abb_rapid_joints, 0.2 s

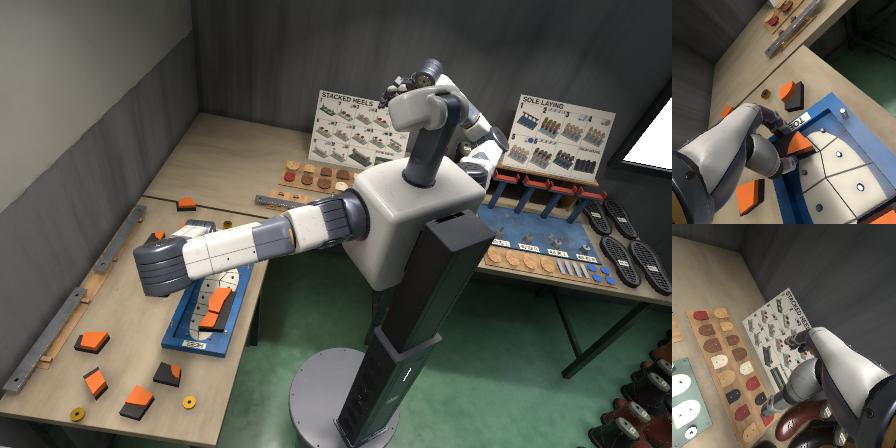R joints 72 62 -43 112 -112 95 -141, 538 -317 377, 0 0 -100, 100 0 0, 96, tips 15 -12 123, 21 106 124, 4 106 125, -13 107 122, -28 104 102. L joints 38 90 -76 117 73 -22 -7, 393 373 46, -1 4 -100, -80 59 4, 34, tips 15 -23 124, 24 -69 125, 6 -73 126, -10 -43 56, -22 -42 51. Torso joints 757. Camera -471 631 1066, 57 -46 -68, -50 -85 16
T_ROB_R: MoveAbsJ [72.4,61.9,-42.5,111.9,-112.3,95.1,-141.1], vmax, fine, tool0;
T_ROB_R: g_MoveTo 96.0;
T_ROB_R: Set_thumb [15.0,-12.0,123.1];
T_ROB_R: Set_index [21.1,105.6,124.2];
T_ROB_R: Set_middle [4.0,106.2,125.3];
T_ROB_R: Set_ring [-12.5,106.7,121.6];
T_ROB_R: Set_little [-28.1,104.4,102.2];
T_ROB_L: MoveAbsJ [38.5,89.8,-76.0,116.6,73.4,-22.2,-6.6], vmax, fine, tool0;
T_ROB_L: g_MoveTo 33.5;
T_ROB_L: Set_thumb [15.4,-22.9,123.9];
T_ROB_L: Set_index [24.1,-69.4,125.0];
T_ROB_L: Set_middle [5.7,-73.3,126.3];
T_ROB_L: Set_ring [-10.5,-43.2,55.5];
T_ROB_L: Set_little [-21.9,-41.6,50.7];
Set_torso [756.6];

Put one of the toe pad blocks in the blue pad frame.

T_ROB_L: MoveAbsJ [38.4,89.8,-76.0,117.1,72.3,-22.2,-5.5], vmax, fine, tool0;
T_ROB_L: g_MoveTo 18.7;
T_ROB_L: Set_thumb [15.9,-38.0,121.2];
T_ROB_L: Set_index [23.9,-66.3,124.5];
T_ROB_L: Set_middle [5.6,-61.9,123.0];
T_ROB_L: Set_ring [-10.7,-43.5,55.3];
T_ROB_L: Set_little [-21.4,-41.6,50.6];
